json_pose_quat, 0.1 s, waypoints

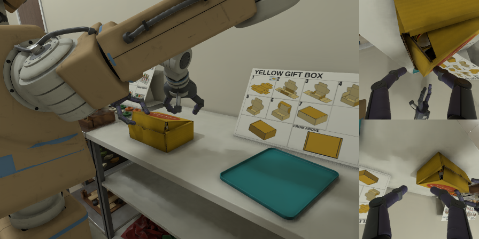R 415 -179 970, 55 33 -77, -52 86 0, 49, tips 0 -33 146, 0 32 147. L 401 39 910, 18 -77 -61, 95 -2 31, 57, tips 0 38 146, 0 -35 146. Base. Camera -102 -608 1178, 71 62 -33, 65 -76 -3
{"right": {"position": [0.415, -0.179, 0.970], "rotation": [0.328, -0.252, 0.906, 0.091], "gripper": 0.049, "thumb": [0.000, -0.033, 0.146], "index": [0.000, 0.032, 0.147]}, "left": {"position": [0.401, 0.039, 0.910], "rotation": [0.392, 0.687, 0.580, -0.198], "gripper": 0.057, "thumb": [0.000, 0.038, 0.146], "index": [0.000, -0.035, 0.146]}, "base": [0.000, 0.000, 0.000]}

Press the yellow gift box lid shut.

{"right": {"rotation": [0.330, -0.252, 0.905, 0.091], "gripper": 0.050, "thumb": [0.000, -0.034, 0.146]}, "left": {"position": [0.393, 0.038, 0.888], "rotation": [0.368, 0.680, 0.594, -0.224], "gripper": 0.058, "index": [0.000, -0.037, 0.146]}, "base": [-0.001, 0.000, 0.000]}
